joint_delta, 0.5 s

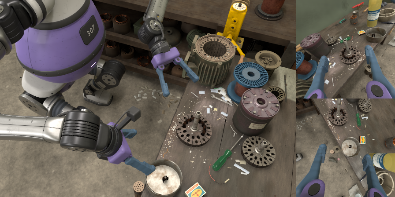R joints 92 71 -84 85 -74 69 -36, 573 -432 178, 41 37 -84, 73 -68 5, 100. L joints 84 5 -94 85 24 -47 73, 600 -159 148, 73 -54 -42, -60 -80 0, 100. Torso joints 14. Camera 705 -683 794, -23 54 -81, 93 38 -1

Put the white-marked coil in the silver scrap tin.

L504512504526502486501500
